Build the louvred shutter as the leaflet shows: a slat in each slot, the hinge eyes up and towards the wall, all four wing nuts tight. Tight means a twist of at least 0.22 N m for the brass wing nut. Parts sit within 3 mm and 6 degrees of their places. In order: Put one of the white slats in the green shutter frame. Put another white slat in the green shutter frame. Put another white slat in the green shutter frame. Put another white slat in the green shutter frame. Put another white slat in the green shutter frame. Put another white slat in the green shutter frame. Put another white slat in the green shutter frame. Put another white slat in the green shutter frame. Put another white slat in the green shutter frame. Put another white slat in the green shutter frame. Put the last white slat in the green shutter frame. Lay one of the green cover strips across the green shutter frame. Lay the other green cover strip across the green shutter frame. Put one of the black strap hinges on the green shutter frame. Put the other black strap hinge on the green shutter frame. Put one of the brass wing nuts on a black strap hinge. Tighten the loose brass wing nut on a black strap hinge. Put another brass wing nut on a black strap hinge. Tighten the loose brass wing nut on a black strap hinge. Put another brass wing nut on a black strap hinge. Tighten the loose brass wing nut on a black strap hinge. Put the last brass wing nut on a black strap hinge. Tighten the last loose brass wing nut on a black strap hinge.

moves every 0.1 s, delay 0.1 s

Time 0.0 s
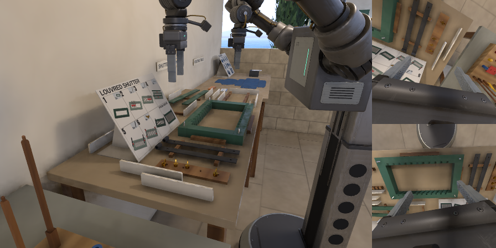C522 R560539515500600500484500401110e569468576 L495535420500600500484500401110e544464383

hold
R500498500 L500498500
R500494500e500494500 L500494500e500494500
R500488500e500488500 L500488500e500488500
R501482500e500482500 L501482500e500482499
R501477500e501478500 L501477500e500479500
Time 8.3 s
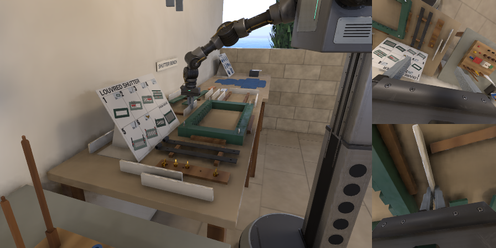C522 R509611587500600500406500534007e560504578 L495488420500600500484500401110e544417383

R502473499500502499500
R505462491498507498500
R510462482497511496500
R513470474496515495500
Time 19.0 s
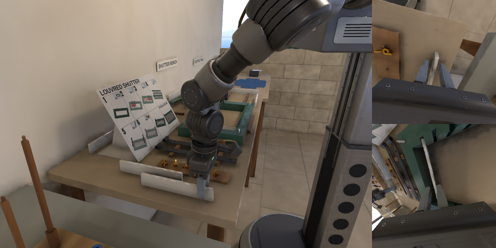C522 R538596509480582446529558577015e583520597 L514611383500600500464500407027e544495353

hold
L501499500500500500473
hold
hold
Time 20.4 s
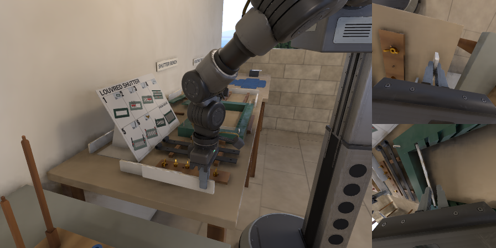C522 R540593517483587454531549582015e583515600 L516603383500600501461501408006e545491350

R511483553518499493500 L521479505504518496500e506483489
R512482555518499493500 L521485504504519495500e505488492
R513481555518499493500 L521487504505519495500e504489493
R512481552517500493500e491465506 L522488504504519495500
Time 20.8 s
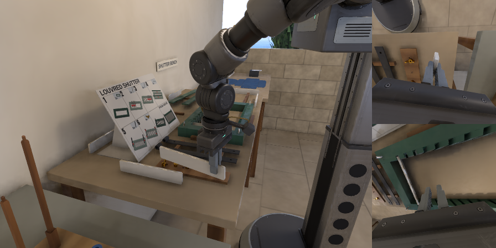C522 R544587538491597476532525591015e580503605 L524593385507600506440508421006e548484345

R512483544516500494500e488461503 L523489504504519495500
R508487533512500495500e490467501 L522488505503519495500
R506493521508499496500e493481499 L522489505503518494500
R502497510504500498500 L521490505502518494500
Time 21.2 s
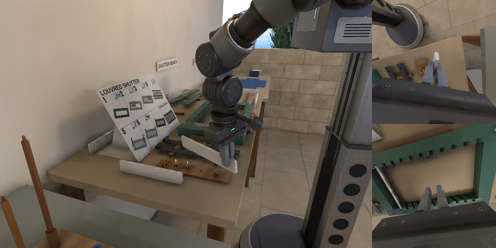C522 R548580556498600497533504594015e578489607 L533589387515598508422517440006e549480343

R501499504 L522492505502519494500
L523492505502519494500e497501503
L523492504502518494500e499505502
L523493504501518494500
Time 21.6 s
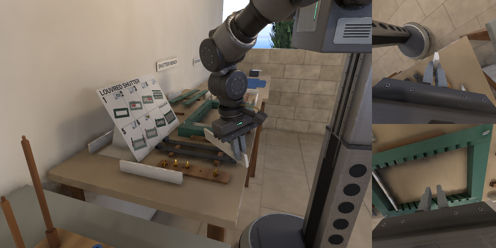C522 R549579559500600500533500594015e577488607 L542585389525597506411525463006e548479344

L523493503501519494500
R500501500 L522495503500519494500
L521495504500519493500
L521495504499519493500
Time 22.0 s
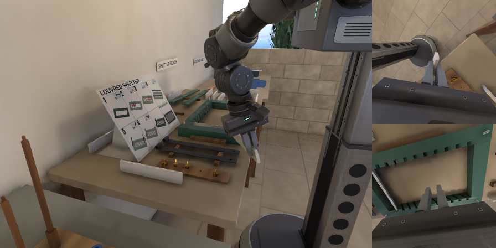C522 R549579558500600500533500594015e577487606 L551583390533594499407533487006e546480347

L521495504499519494500
L521496503499519494500
L521498502499518494500
L521499503499518494500e485504524
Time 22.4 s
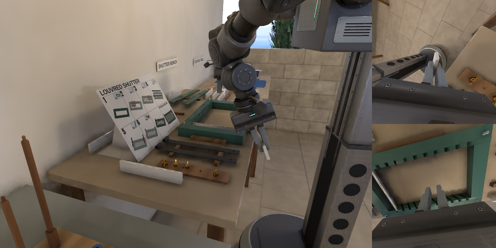C522 R549579559500600500533500594015e577487606 L559581392540591488410541512006e541481353

L521499503498519494500e483501528
L521498504498519494500e483502531
L520498504498519494500
L521499503497518494500
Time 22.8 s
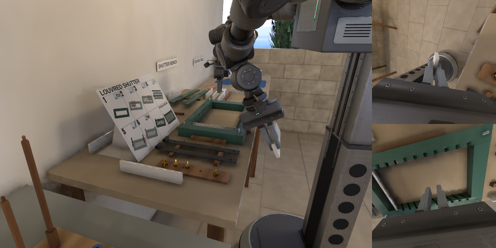C522 R549579558500600500533500594015e577487606 L568580393542587475419549533006e534482364

L520499503497517495500
L516499502498514495500
L511500501499511496500
L506500501499506498500
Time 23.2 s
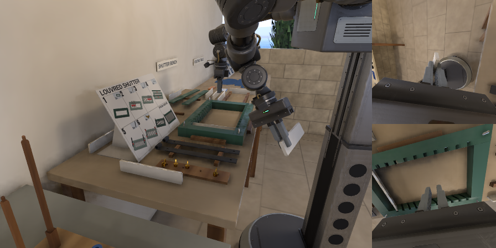C522 R549579559500600500533500594015e577487606 L575580395541583462433556549006e530486376

hold
hold
hold
B500500498
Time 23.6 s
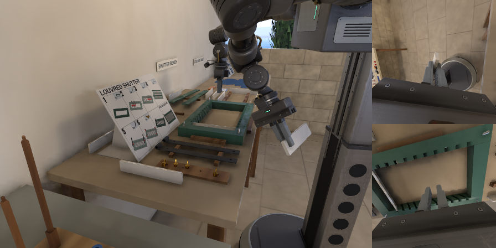C522 R549579559500600500533500594015e577487606 L577580395541582459437557552006e529488379

B501500493
B501500484
B502500476
B503500468
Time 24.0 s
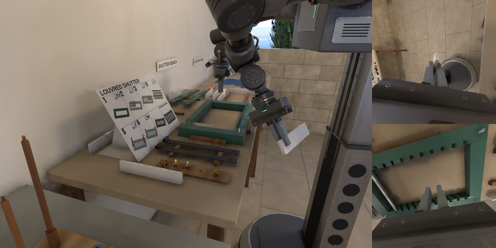C522 R551579561500600500536500593015e580487608 L574580397539582458438557554006e526488382

R501500501 B504500460
R501500501 L499500501 B504500453
R501500501 B504500447
B505500441
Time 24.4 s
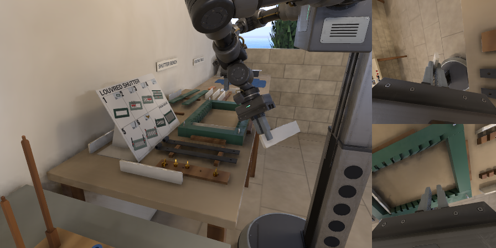C522 R563579573500600500548500588015e595487615 L563580407534582453446557562006e515488397

L501499501 B506500436
B506500430
B506500427
R501500501 B507499424
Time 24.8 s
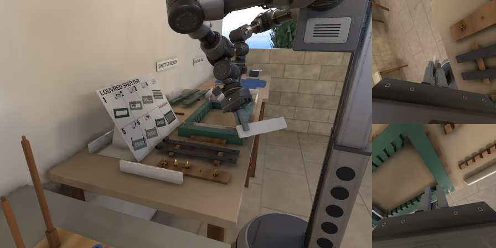C522 R583579589500600500565500576015e622487623 L550580426523582448459557571006e502488424

B507499421
R501500500 B507499420
B507499418
B507499418
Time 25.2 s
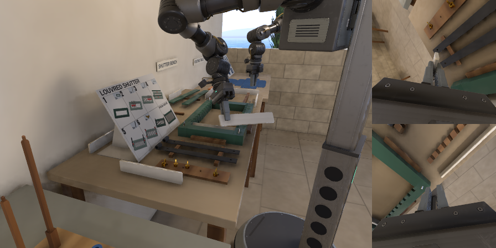C522 R611579601500600500581500558015e657487625 L539580451510582443478557579006e492488461

B507499420
B507499422
B506499422
B506499427
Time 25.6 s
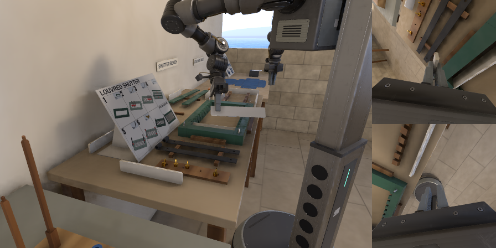C522 R642579607500600500593500536015e692487618 L535580479496582443498557582006e492488500

B506499431
B506499435
B505499440
B504499448
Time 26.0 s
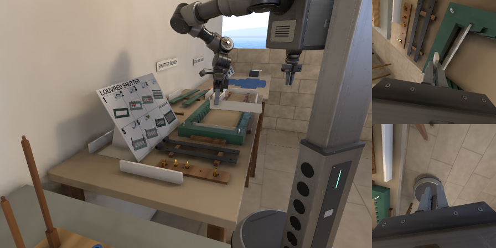C522 R668579605500600500599500516015e721487605 L537580502484582445515557581006e499488533

B504499455
R499499499 B503499461
L499500499 B503499467
B502500475
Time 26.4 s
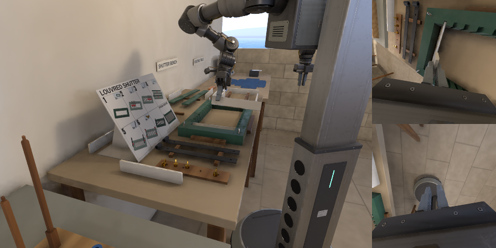C522 R684579601500600500600500503015e738487593 L541580517477582447526557578006e508488554

R499500500 B501500484
R498500500 L499500499 B500500492
hold
hold
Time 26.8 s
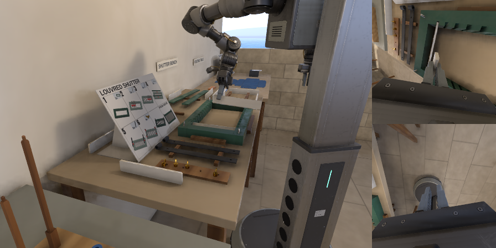C522 R689579599500600500600500498015e743487588 L543580521474582448529557577006e512488561

hold
hold
L501501500
L500509500
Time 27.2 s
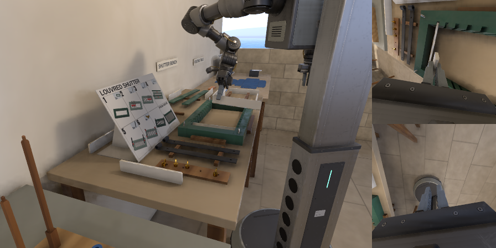C522 R689579599500600500600500498015e743487588 L542580521474582449529557577006e512488561

L500518500
L498527497
L498531493
L496528490
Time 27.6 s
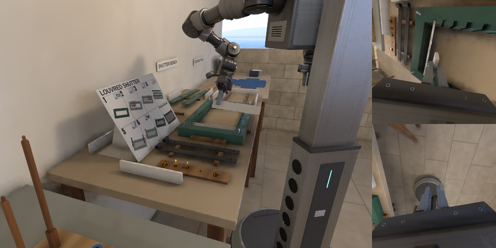C522 R689579599500600500600500498015e743487588 L542588520474582448529558576006e513493561

L496522489
L496514491
L498508494
L499504497
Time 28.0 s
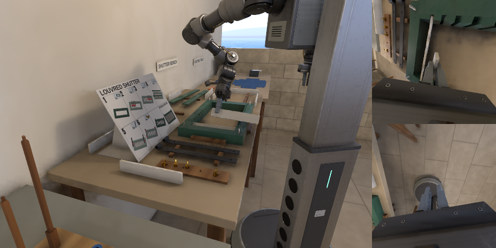C522 R689579599500600500600500498015e743487588 L541596516474582448529557577006e513500558

hold
hold
hold
L490498505
L480498509
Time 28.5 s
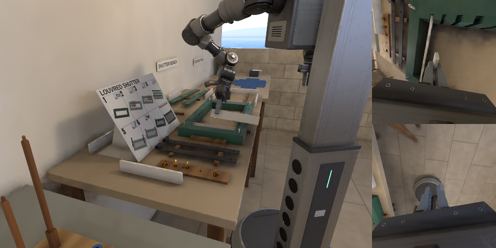C522 R689579599500600500600500498015e743487588 L541597516474582449529557577006e513501557

L472499512
L469499511e483487490
L467499512e483485490
L469499512
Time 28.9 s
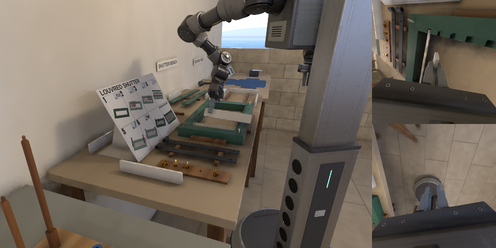C522 R689579599500600500600500498015e743487588 L531596520475582448529557577006e506497554

L477499509
L485498506
L493498503
hold
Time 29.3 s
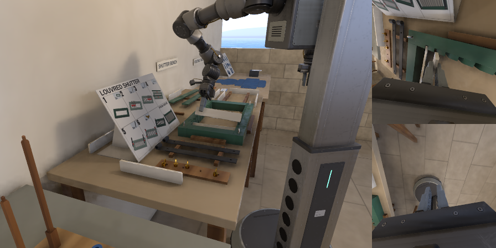C522 R689579599500600500600500498015e743487588 L521596524475582448529557577006e502493550

hold
hold
L499504498
L497508495
L498510493
